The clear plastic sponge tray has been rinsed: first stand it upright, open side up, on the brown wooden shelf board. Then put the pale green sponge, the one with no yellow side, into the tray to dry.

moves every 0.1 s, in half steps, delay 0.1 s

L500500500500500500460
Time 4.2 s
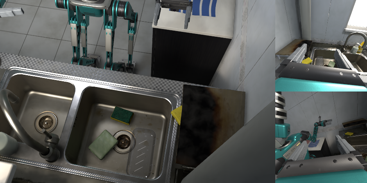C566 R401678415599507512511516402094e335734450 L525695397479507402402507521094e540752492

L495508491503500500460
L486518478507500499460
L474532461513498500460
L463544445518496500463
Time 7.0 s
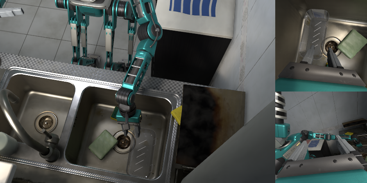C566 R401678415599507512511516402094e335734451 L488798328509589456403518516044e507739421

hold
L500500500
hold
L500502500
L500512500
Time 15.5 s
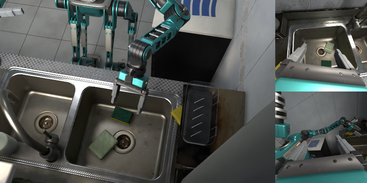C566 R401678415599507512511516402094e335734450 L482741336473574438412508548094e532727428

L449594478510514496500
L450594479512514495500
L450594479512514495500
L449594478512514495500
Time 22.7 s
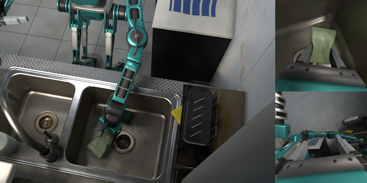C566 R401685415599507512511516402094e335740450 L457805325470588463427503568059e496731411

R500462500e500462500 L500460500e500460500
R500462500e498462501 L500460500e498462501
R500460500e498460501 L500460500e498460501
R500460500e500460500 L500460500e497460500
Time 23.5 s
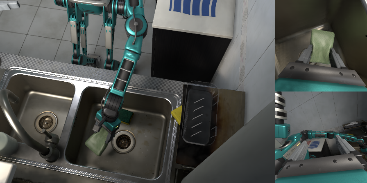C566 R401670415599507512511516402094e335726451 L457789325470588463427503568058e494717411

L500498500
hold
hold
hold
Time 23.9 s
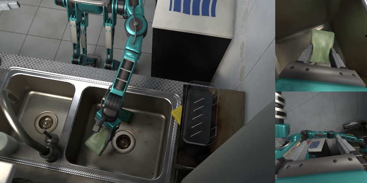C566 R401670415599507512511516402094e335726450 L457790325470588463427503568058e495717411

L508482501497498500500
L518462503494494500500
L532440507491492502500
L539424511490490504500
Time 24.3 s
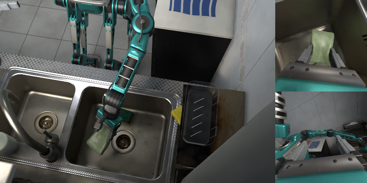C566 R401670415599507512511516402094e335726450 L461782325471586459424506565058e507712412

L547414512490486504500
L549408513490486504500
L550406512487486503500
L550406512487486503500
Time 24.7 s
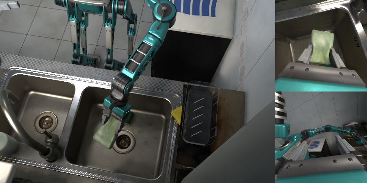C566 R401670415599507512511516402094e335726450 L471762328474582448418509556058e525702417

L549408511488486505500
L549406511488486505500
L550406512489486502500
L550406512489486502500
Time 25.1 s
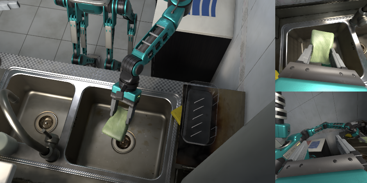C566 R401670415599507512511516402094e335726450 L482742331478576438412512545058e537695425

L550406512487486503500
L551410514489486502500
L557414511490486501500
L569420509493486501500
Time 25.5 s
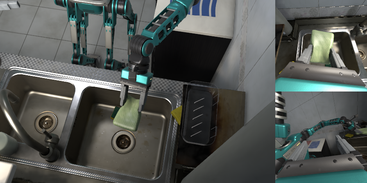C566 R401670415599507512511516402094e335726450 L494722334485569430407514534058e545690433

L580432507496486498500e523478530
L590446507500486494500
L599464504505486493500
L603480503508486491500
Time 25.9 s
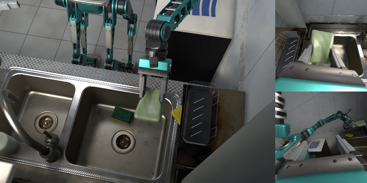C566 R401670415599507512511516402094e335726451 L514709336494570428404517524058e550687439

L606494501511488488500
L608502499514488488500
L608506499515488487500
L602510499514490488500
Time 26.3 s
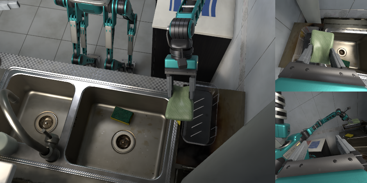C566 R401670415599507512511516402094e335726451 L535709336505575435404522518058e551686441

L582522497511492491500
L560534496508494493500
L532538494
L512538492500498497500
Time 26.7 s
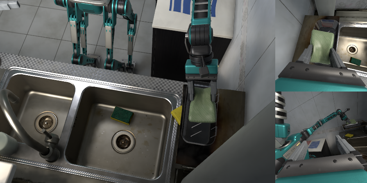C566 R401670415599507512511516402094e335726451 L551716335513580441405527515058e550687440

L503536495
L502530496
L502516499
L500504500
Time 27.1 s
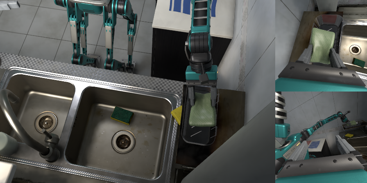C566 R401670415599507512511516402094e335726451 L552722335514580441405528514058e550689440

hold
hold
L500500500500500500529
Le500492503
hold
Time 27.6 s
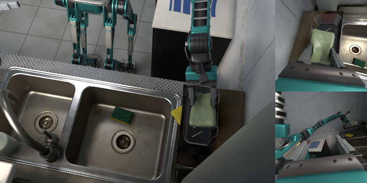C566 R401670415599507512511516402094e335726451 L552722335514580441405528515062e550688440

L500498500
hold
hold
L498496501
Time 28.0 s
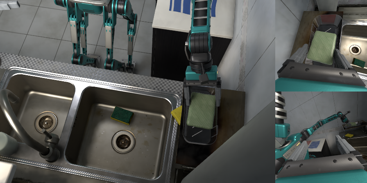C566 R401670415599507512511516402094e335726451 L552722335514580441405527514087e550688440

L497478505
L494456511498500501500
L486440520494496505500
L482440528488492510500
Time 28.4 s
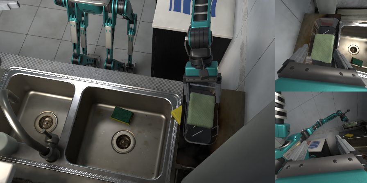C566 R401670415599507512511516402094e335726451 L551715336513579440405527514087e551687440

L479452534481488514500
L480466538476486518500
L480472538476486521500
L480474538476486521500
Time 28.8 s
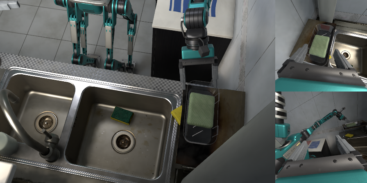C566 R401670415599507512511516402094e335726451 L546705345510569428401514500087e557687453

L480474535477486520500
L484476530480488517500
L487482522486492512500
L492490512491494508500
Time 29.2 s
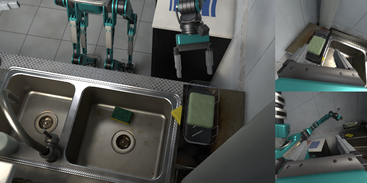C566 R401670415599507512511516402094e335726451 L542700352509559420401502490087e560689461

L497496505
hold
hold
hold
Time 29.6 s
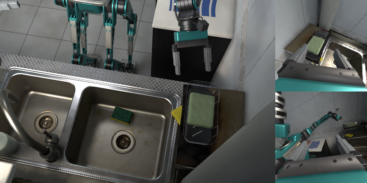C566 R401670415599507512511516402094e335726451 L541699353510557419401500488087e561689464

hold
hold
hold
hold
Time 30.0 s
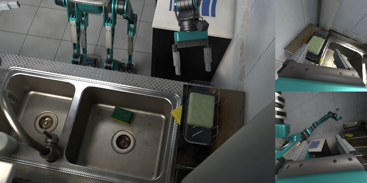C566 R401670415599507512511516402094e335726451 L541699353510557419401500488087e561689463

hold
hold
hold
hold
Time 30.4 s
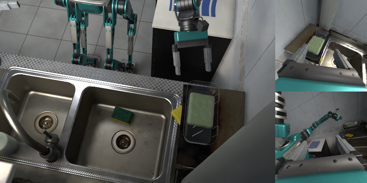C566 R401670415599507512511516402094e335726451 L541699353510557419401500488087e561689463

done
